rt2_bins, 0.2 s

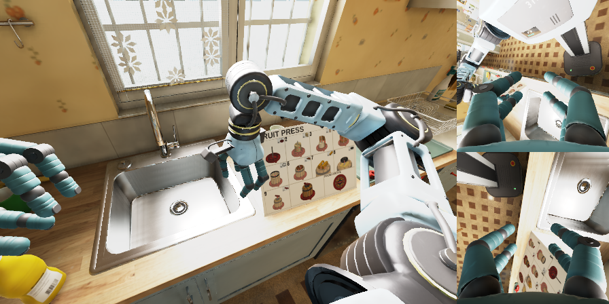R 351 -234 1180, 0 1 -100, 100 1 0, 54, tips 19 -35 131, 19 35 131, -19 34 131, -19 -36 131. L 325 59 1332, -50 -55 -67, 1 77 -63, 34, tips 19 25 131, 19 -25 131, -19 -25 131, -19 25 131. Base. Head -34 40. Camera 125 -48 1507, 64 -43 -64, -56 -83 0

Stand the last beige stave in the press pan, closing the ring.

0 128 128 128 128 128 128 132 128 128 128 128 128 128 128 128 128 128 128 128 128 128 128 128 128 128 178 128 128 128 128 128 128 128 128 128 128 128 128 124 80 125 128 128
